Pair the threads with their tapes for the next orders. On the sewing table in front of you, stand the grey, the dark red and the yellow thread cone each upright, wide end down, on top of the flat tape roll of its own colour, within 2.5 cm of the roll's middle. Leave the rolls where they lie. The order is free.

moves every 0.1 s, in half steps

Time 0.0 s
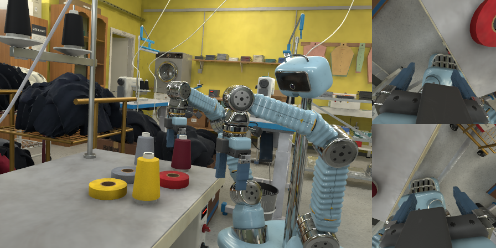C508 R492566545500600500458500591094e544538597 L535566452500600500458500591094e608536464

R503498501 L503498501
R501492502 L501492502
R501478502e497482499 L500478500e497482499
R500462500e497464499 L500462500e498464501
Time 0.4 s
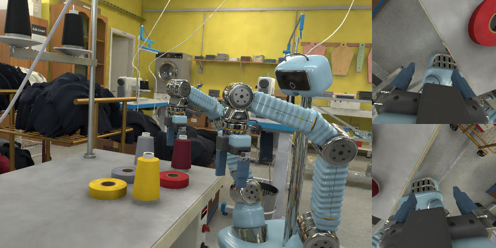C508 R492563545500600500458500591094e543537597 L535563452500600500458500591094e608535464

R502448499e497454499 L503448501e498454501
R503444501e496458496 L503442501e496456500
R503448501e496458497 L502448499e496458500
R500454500e499458498 L502454499e498458501
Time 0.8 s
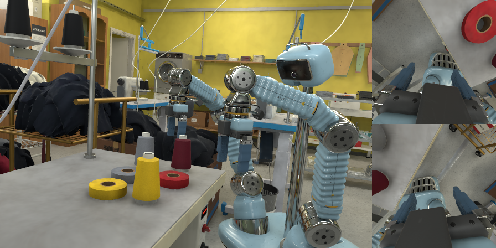C508 R492553545500600500458500591094e543528596 L535553452501600500458500591094e608526464

R500458500e500458500 L501460502e500458500
R503466501e502456504 L501466502e504458498
R503482501e503472505 Le504472498
hold
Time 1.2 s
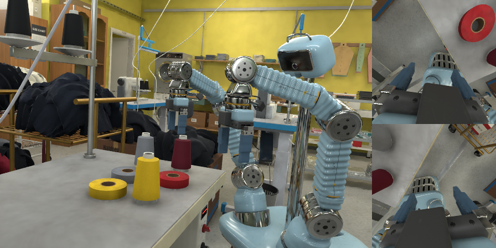C508 R492548545500600500458500591094e544520597 L535548452501600500458500591094e608518464

hold
hold
hold
hold
L495492516498504505500
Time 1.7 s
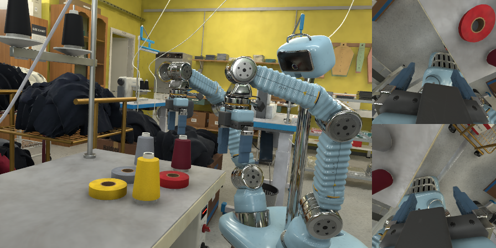C508 R492548545500600500458500591094e544520597 L535548452501600500458500591094e608518464

L487488533495508512500
L478480560492512520500
L471474577492516524500
L468470589491518527500
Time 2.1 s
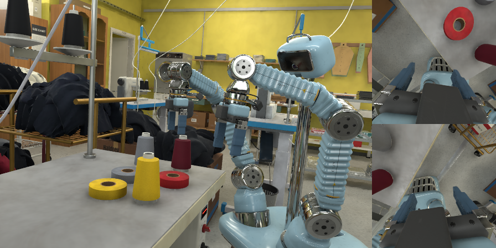C508 R492548545500600500458500591094e544520597 L530545463488599496465500594094e611517466

L468470589492518529500
L466470590493520530500
L466474588494520532500
L461478584494518532500
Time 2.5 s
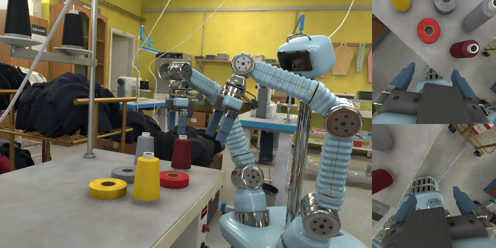C508 R492548545500600500458500591094e544520597 L523540481467594493478500598094e614516469

L457484579495518531500
L455492567496516529500
L456498555497514526500
L465500537499512521500
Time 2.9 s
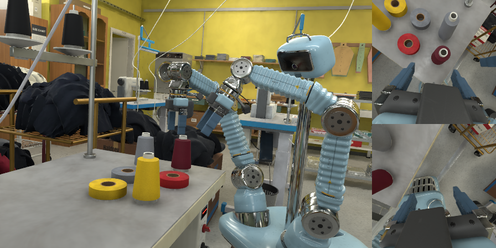C508 R492548545500600500458500591094e544520597 L514538496448586494490500599094e613516470

L474502524498508514500
L487500509500504509500
hold
hold
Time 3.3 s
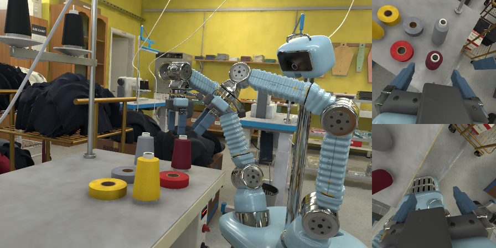C508 R492548545500600500458500591094e544520597 L510539499443582496494500600094e613516471

hold
hold
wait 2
L502494499
hold
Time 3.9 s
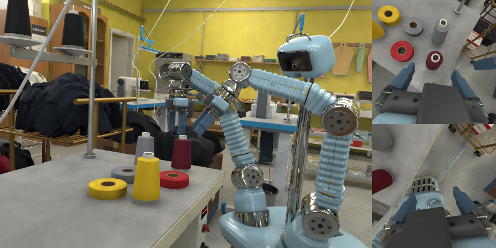C508 R492548545500600500458500591094e544520597 L510538499442582496493500600094e613516470

hold
L503498501
hold
L500500500
L491514500
L479534499
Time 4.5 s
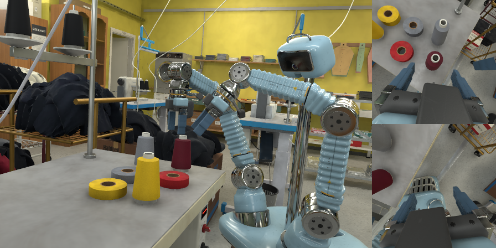C508 R492548545500600500458500591094e544520597 L509540499442582496494500600094e613516471

L463558498500498500500
L452574497
L452570497
L461558497500500500500
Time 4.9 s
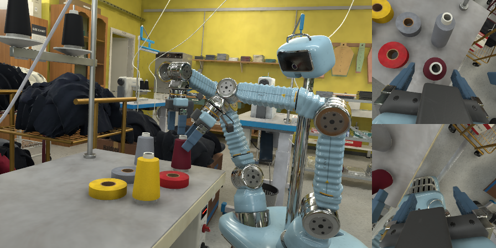C508 R492548545500600500458500591094e544520597 L501552498443582496493500600094e607516471

L474538497
L484524499
L493510499
hold
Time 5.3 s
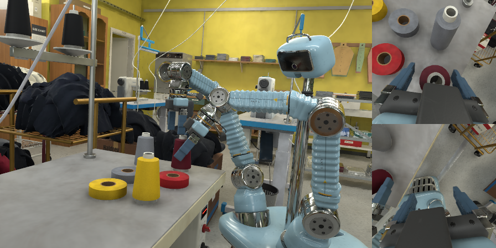C508 R492548545500600500458500591094e544520597 L495560498443582496493500600094e604516472

hold
hold
L503496501500500500460
L503496501500500500460
L502496499500500500460
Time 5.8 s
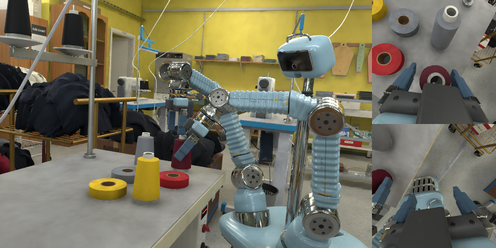C508 R492548545500600500458500591094e544520597 L496560498443582496493500600080e604516472

L502498499500500500460
L502498499500500500460
L502498499500500500490
L502488499500500500490
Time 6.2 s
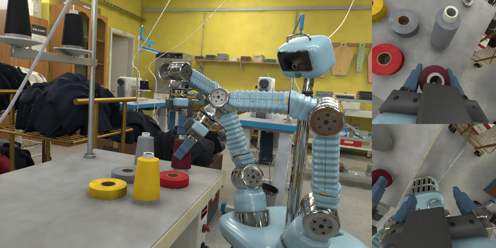C508 R492548545500600500458500591094e544520597 L495560498443582495493500600059e604516472

L502468499500500500490
L503446501
L503436501
L501446502
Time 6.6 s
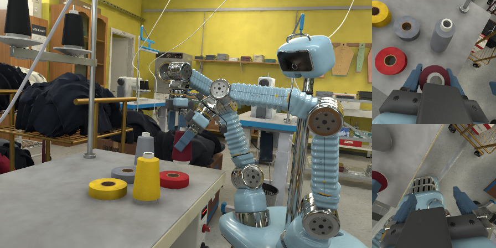C508 R492548545500600500458500591094e544520597 L496552498443582496493500600059e603516472

L501470502
hold
hold
L501496484
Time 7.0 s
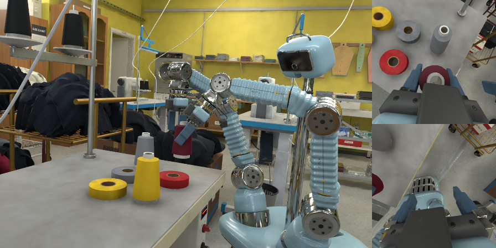C508 R492548545500600500458500591094e544520597 L495548498443582495493500600059e602516473

L497494463
L493494436503498501500
L491494418
L490492407500498500500
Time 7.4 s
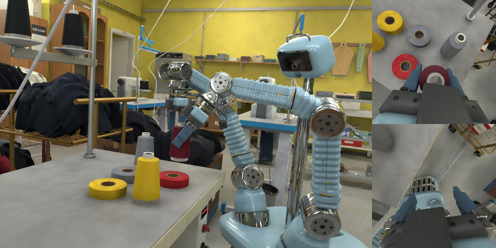C508 R492548545500600500458500591094e544520597 L493548484443582496492499600059e603517470

L490490407498498501500
L491492413
L491496422500496500500
L493506436
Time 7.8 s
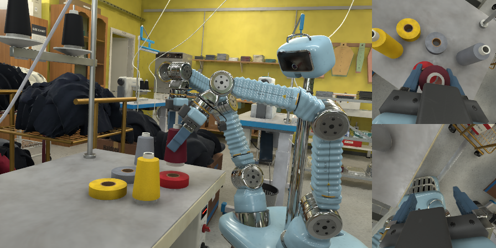C508 R492548545500600500458500591094e544520597 L491547467443582495490500600059e602518466

L495516453
L499522471
L502524486
L503520496
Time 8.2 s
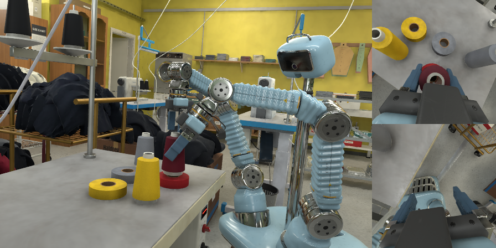C508 R492548545500600500458500591094e544520597 L490553461443582495490500599059e603518465

L502514499
hold
hold
L502500499500500500500
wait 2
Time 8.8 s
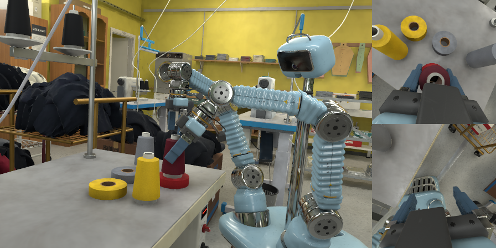C508 R492548545500600500458500591094e544520597 L490554461443582494490500599059e603518465

L500500500500500500535
hold
hold
hold
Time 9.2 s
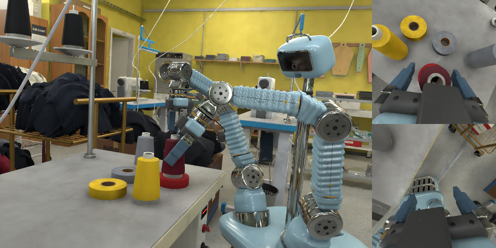C508 R492548545500600500458500591094e544520597 L490554461443582494490500599094e603518465

L503498501
hold
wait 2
L514480502
L529460504
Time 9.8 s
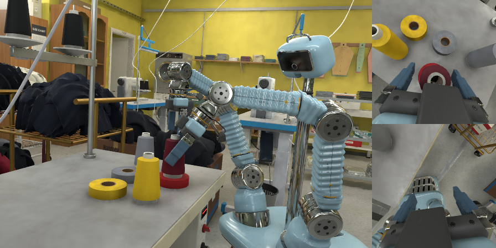C508 R492548545500600500458500591094e544520597 L491553461443582494490500599094e604518465

L548436503
L562426498500502504500
L576440482499506512500
L577466462499508521500
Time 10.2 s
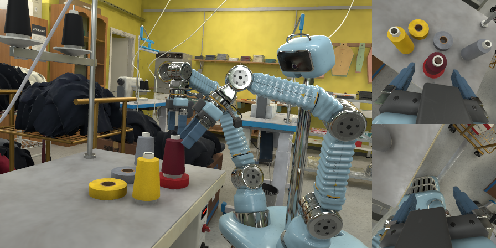C508 R492548545500600500458500591094e544520597 L503541460440580495492500600094e615517464

L554494433499508525500
L522514413498506528500
L485518402499504525500
L462510405499500521500
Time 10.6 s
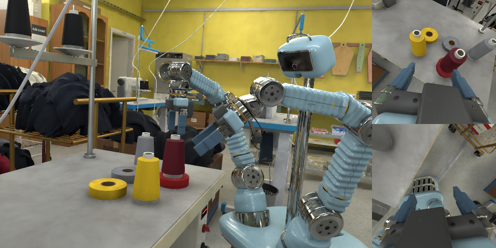C508 R492548545500600500458500591094e544520597 L508542444426567498497500600094e628518463

L443506417499498516500
L437506431498498514500
L446504453499498512500
L462502472500498509500
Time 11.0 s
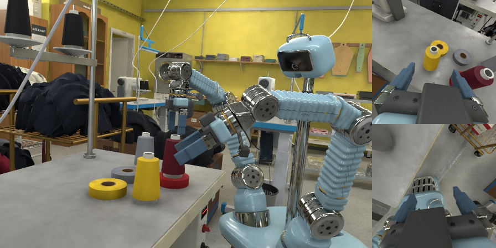C508 R492548544500600500458500591094e544520597 L496544429420559497496500600094e618519461

L481500489
L495498498499500503500
hold
L501496502
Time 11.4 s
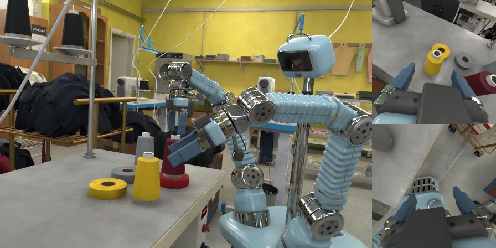C508 R492548545500600500458500591094e544520597 L494544428418557497496500600094e616519460

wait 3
L502496504
hold
L502496504
hold
hold
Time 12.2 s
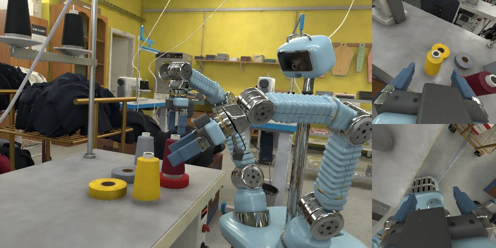C508 R492548544500600500458500591094e544520597 L494544428418557497496500600094e616519460

hold
L485508501
L467520501
L446536500
